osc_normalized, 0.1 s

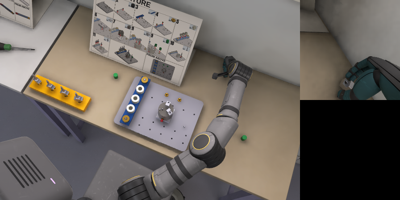R 673 -93 14, 0 0 -100, 95 32 0, 30, tips 13 18 105, 17 60 105, 3 61 105. Base. Camera 9 -63 1126, 34 16 -93, 44 -90 1

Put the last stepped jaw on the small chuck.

[0.000, 0.000, 0.000, 0.000, 0.000, 0.000, 0.53, 0.007, 0.068, 0.000, 0.007, -0.043, 0.000, 0.000, -0.038, 0.007, 0.000, 0.000, 0.000]
